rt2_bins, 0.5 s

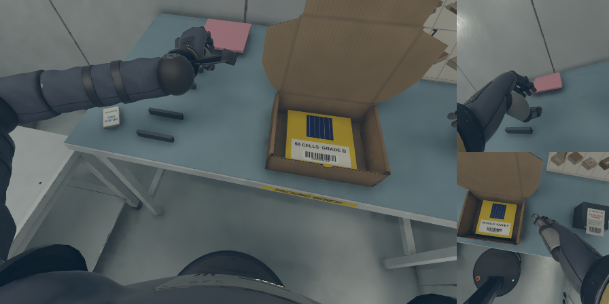R 360 -357 996, -35 51 -79, 81 -26 -53, 30, tips 56 104 75, 27 144 97, 4 153 102, -17 145 98, -40 122 85. L 641 119 921, 57 -19 -80, -82 -24 -52, 36, tips 15 -21 124, 21 -72 125, 4 -72 125, -13 -73 121, -28 -75 110. Base. Head 7 58. Camera 118 8 1297, 52 6 -85, 12 -99 0

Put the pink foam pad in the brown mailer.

0 128 128 128 128 128 128 177 128 128 128 128 128 128 128 128 128 128 128 128 128 128 128 187 140 122 182 88 98 161 128 128 128 128 128 128 128 128 128 128 128 128 128 128 128 128 128 128 128 128
